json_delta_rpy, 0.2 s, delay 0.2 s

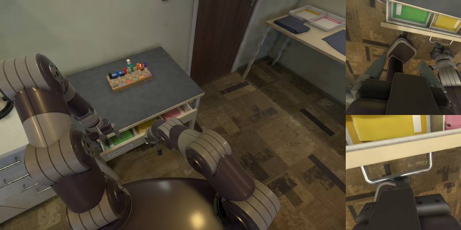R 455 91 706, 28 -8 -96, 48 -85 21, 0. L 348 305 934, -7 -14 -99, 50 -86 9, 92. Base. Head 0 54. Camera 15 2 1616, 58 0 -81, 0 -100 0

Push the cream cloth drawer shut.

{"right": {"position": {"x": 14.5, "y": 8.5, "z": -0.1}, "rotation": {"roll": 0.4, "pitch": -0.5, "yaw": 0.2}}}
